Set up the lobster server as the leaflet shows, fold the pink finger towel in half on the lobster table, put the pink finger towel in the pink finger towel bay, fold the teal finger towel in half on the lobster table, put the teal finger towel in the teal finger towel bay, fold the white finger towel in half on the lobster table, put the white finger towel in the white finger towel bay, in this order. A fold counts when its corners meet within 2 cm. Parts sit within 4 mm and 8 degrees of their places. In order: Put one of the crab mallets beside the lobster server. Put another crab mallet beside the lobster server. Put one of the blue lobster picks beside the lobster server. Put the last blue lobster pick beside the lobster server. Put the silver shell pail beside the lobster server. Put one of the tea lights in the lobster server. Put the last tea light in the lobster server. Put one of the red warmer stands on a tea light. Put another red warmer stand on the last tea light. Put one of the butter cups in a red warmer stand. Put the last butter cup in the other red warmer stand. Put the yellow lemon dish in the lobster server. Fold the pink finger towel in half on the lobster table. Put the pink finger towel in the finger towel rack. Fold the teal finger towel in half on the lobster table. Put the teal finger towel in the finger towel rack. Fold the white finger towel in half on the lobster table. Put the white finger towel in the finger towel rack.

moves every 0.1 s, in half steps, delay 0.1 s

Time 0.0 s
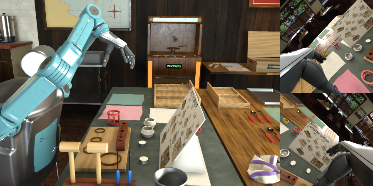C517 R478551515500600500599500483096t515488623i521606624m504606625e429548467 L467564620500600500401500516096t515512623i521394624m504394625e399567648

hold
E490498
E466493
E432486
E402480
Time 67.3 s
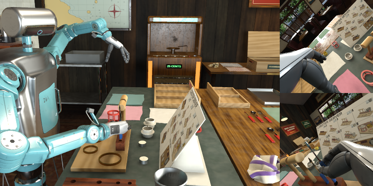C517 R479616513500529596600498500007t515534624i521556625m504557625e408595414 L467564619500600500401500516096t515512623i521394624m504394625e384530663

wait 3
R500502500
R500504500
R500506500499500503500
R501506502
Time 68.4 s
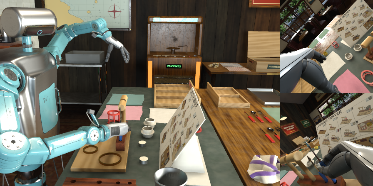C517 R479618513500530596600499500007t515534624i521556625m504557625e408596414 L467564619500600500401500516096t515512623i521394624m504394625e384530663

R500506500
R500508500
R500510500
R500512500
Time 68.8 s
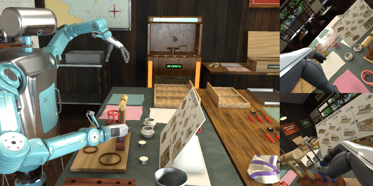C517 R479620513500530596600499500007t515534624i521556625m504557625e408597414 L467564619500600500401500516096t515512623i521394624m504394625e384530663

R500512500
R500512500
R500512500
R500512500
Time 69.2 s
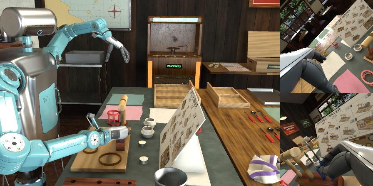C517 R479622513500529596600499500007t515534624i521556625m504557625e408597415 L467564619500600500401500516096t515512623i521394624m504394625e384530663

R500512500
R500510500
R500510500
R500512500
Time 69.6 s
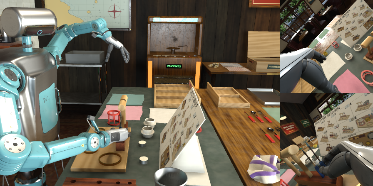C517 R479625513500530596600499500007t515534624i521556625m504557625e408598415 L467564619500600500401500516096t515512623i521394624m504394625e384530663

R500512500
R500510500
R500508500
R500508500
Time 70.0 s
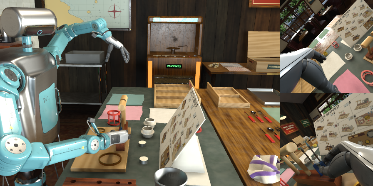C517 R479627513500530596600499500007t515534624i521556625m504557625e408599416 L467564619500600500401500516096t515512623i521394624m504394625e384530663

R500506500
R500506500
R500506500
hold
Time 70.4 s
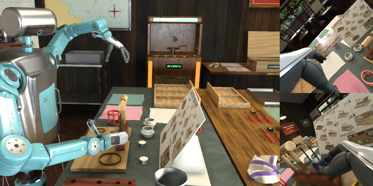C517 R479628514500529596600499500007t515534624i521556625m504557625e408599416 L467564619500600500401500516096t515512623i521394624m504394625e384530663

R500506500
R500500500
hold
hold
hold
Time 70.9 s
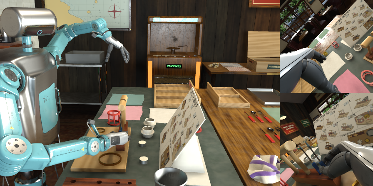C517 R479628514500530596600499500007t516534624i521556625m504557625e408599416 L467564619500600500401500516096t515512623i521394624m504394625e384530663

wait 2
Rt500508497i500495498m500498499
Rt500502500i500499500m500499500
Rt500499500i500501500m500501500
Rt500499500i500501500m500502500
Rt500498500i500502500m500502500
Rt500498500i500503500m500503500
Rt500493500i500509500m500507500
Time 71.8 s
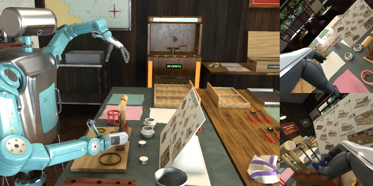C517 R479629513500530595600499500011t515532624i521558626m504559625e408599416 L467564619500600500401500516096t515512623i521394624m504394625e384530663

Rt500488500i500513500m500512500
Rt500491500
hold
hold
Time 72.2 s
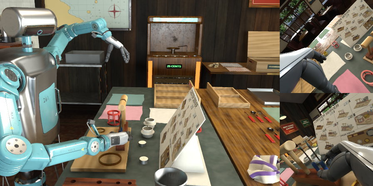C517 R479629513500530596600499500034t515522624i521571626m504571625e408599416 L467564619500600500401500516096t515512623i521394624m504394625e384530663

Rm500501500
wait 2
R501496493i500501500m500501500
R500494487t500494500i500507500m500507500
R500490482t500488500i500512500m500512500
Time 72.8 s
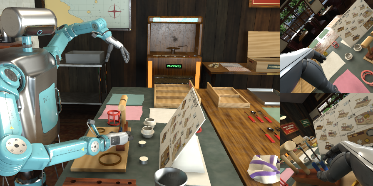C517 R480628513500530596600499500036t515521624i521573626m504573625e408598415 L467564619500600500401500516096t515512623i521394624m504394625e384530663

R499486476t500484500i500516500m500516500
R504480462497500499500t500482500i500517500m500517500
R508478452495502498500t500482500i500517500m500517500
R521480448487504495500t500483498i500516498m500517499
